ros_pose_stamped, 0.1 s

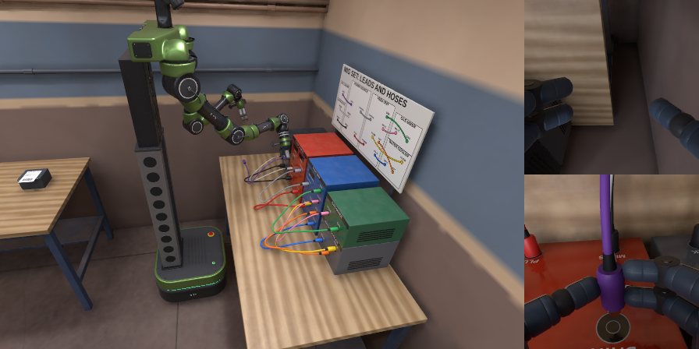R 632 -13 191, 13 0 -99, -1 100 -1, 15, tips 0 -16 129, 12 16 130, -12 16 130. L 462 432 281, 34 -6 -94, 17 99 0, 60, tips 0 39 138, 12 -38 139, -12 -38 139. Base. Camera 145 -1390 1061, 20 80 -56, 98 -21 4
right_pose: {position: {x: 0.6323, y: -0.0134, z: 0.1912}, orientation: {x: -0.007, y: 0.998, z: -0.002, w: 0.063}}
right_gripper: {position: 0.0147}
right_thumb: {thumb_x: 0.0000, thumb_y: -0.0160, thumb_z: 0.1285}
right_index: {index_x: 0.0115, index_y: 0.0158, index_z: 0.1303}
right_middle: {middle_x: -0.0115, middle_y: 0.0158, middle_z: 0.1301}
left_pose: {position: {x: 0.4618, y: 0.4324, z: 0.2812}, orientation: {x: 0.085, y: 0.981, z: -0.016, w: 0.174}}
left_gripper: {position: 0.0601}
left_thumb: {thumb_x: 0.0000, thumb_y: 0.0391, thumb_z: 0.1377}
left_index: {index_x: 0.0115, index_y: -0.0381, index_z: 0.1387}
left_middle: {middle_x: -0.0115, middle_y: -0.0381, middle_z: 0.1386}
base: {forward: 0.0000, left: 0.0000, turn_left: 0.000}

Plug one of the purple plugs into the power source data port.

right_pose: {position: {x: 0.6334, y: -0.0124, z: 0.1914}, orientation: {x: -0.007, y: 0.998, z: -0.002, w: 0.063}}
right_gripper: {position: 0.0003}
right_thumb: {thumb_x: 0.0000, thumb_y: -0.0117, thumb_z: 0.1264}
right_index: {index_x: 0.0115, index_y: 0.0118, index_z: 0.1284}
right_middle: {middle_x: -0.0115, middle_y: 0.0126, middle_z: 0.1290}
left_pose: {position: {x: 0.4617, y: 0.4322, z: 0.2814}, orientation: {x: 0.085, y: 0.981, z: -0.015, w: 0.174}}
left_gripper: {position: 0.0603}
left_thumb: {thumb_x: 0.0000, thumb_y: 0.0390, thumb_z: 0.1369}
left_index: {index_x: 0.0115, index_y: -0.0378, index_z: 0.1380}
left_middle: {middle_x: -0.0115, middle_y: -0.0377, middle_z: 0.1380}
base: {forward: 0.0000, left: 0.0001, turn_left: 0.000}
